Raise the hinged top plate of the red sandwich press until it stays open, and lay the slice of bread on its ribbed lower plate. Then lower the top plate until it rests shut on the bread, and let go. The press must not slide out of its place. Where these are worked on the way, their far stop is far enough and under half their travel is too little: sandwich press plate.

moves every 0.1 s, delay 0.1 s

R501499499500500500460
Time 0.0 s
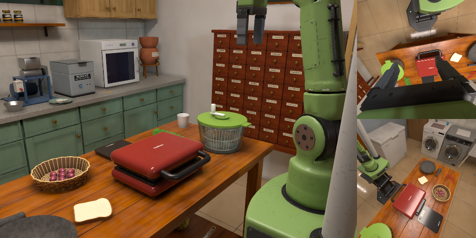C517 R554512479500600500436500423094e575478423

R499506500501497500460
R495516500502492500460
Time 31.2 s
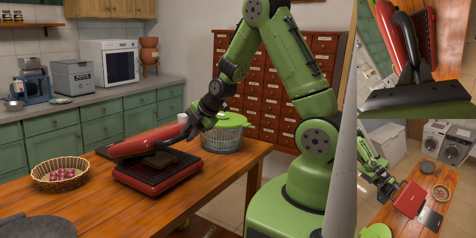C517 R507593487457583536564556448022e552488436

R513546490492500492504
R510543492495500495506
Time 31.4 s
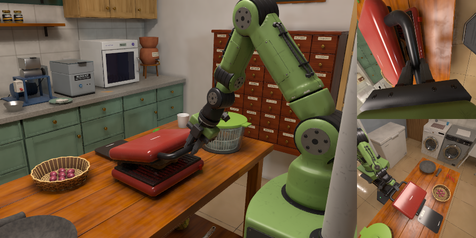C517 R510604484464588530568547444022e547493440

R507534495497500497504
R504523497498500498500
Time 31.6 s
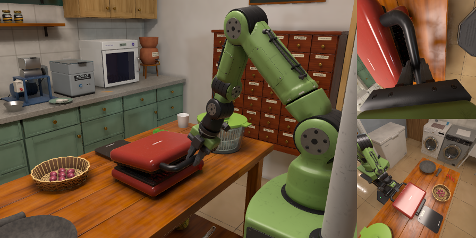C517 R512614483467590528570543443022e542499445

R503510499
R502502499
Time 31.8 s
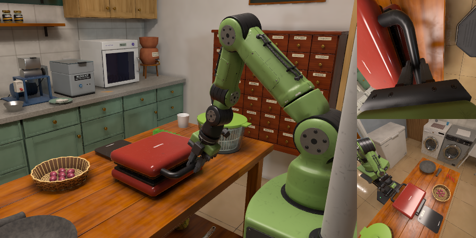C517 R512618482468591527570542443022e540503448

hold
hold
hold
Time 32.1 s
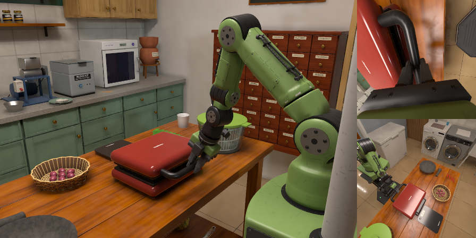C517 R512618482468591527570542443022e540503448

hold
R502501499499501499528
hold
R502500499499500500500
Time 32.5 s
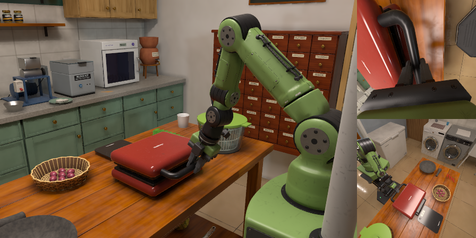C517 R512618482468591527570542442022e539503448

hold
hold
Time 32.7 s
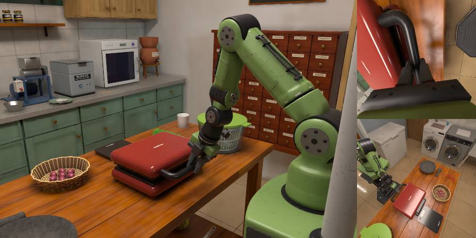C517 R512618482468591527570542442022e539503448

R501499500
hold
